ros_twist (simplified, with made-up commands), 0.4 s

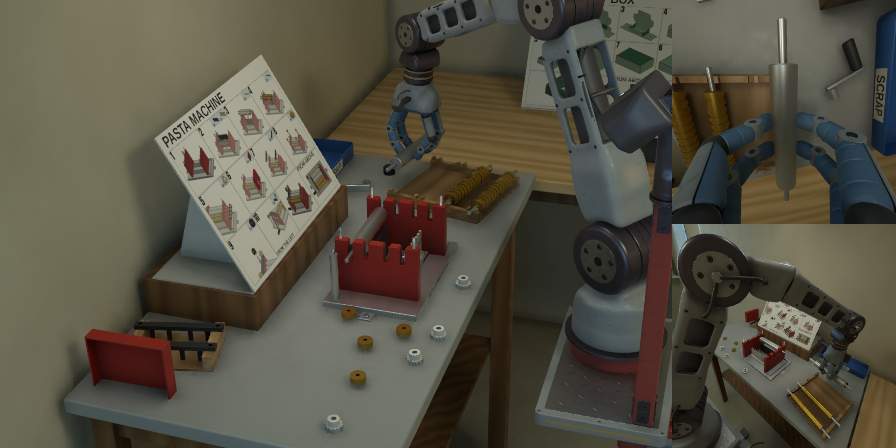R 777 -295 102, 7 -1 -100, 98 -20 7, 21, tips 19 -18 145, 18 20 146, -18 20 146, -18 -18 146. Base. Camera 191 1615 976, 33 -82 -46, -94 -35 -5

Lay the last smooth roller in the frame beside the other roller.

twist: {linear: {x: -0.030, y: 0.207, z: 0.101}, angular: {x: -0.03, y: -0.33, z: 0.10}}
gripper: {position: 0.006}
thumb: {thumb_x: 0.000, thumb_y: 0.000, thumb_z: 0.000}
index: {index_x: 0.000, index_y: 0.000, index_z: 0.000}
middle: {middle_x: 0.000, middle_y: 0.000, middle_z: 0.000}
ring: {ring_x: 0.000, ring_y: 0.000, ring_z: 0.000}
cmd_vel: {linear: {x: 0.000, y: 0.000}, angular: {z: 0.000}}
